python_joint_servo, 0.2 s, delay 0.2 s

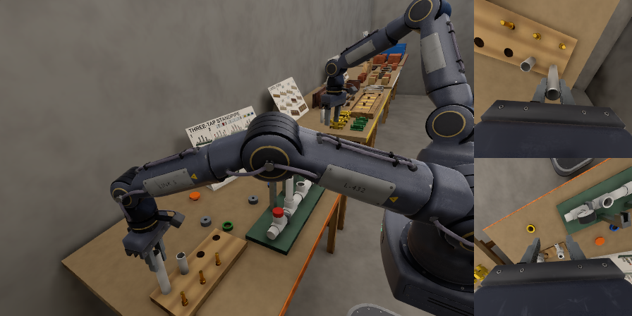R joints 22 22 -2 91 -20 60 6, 445 -421 242, 0 0 -100, 36 93 0, 52. L joints 16 63 -13 38 -8 71 -4, 632 431 132, 0 0 -100, -25 97 0, 24. Torso joints 593. Base. Camera 182 667 628, 53 -72 -45, -83 -55 -9
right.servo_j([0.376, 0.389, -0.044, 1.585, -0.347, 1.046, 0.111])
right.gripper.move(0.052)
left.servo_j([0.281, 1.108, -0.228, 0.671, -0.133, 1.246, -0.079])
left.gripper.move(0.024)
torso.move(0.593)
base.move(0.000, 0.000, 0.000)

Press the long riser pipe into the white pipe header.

left.servo_j([0.182, 0.939, -0.242, 0.788, -0.145, 1.318, -0.013])
left.gripper.move(0.014)
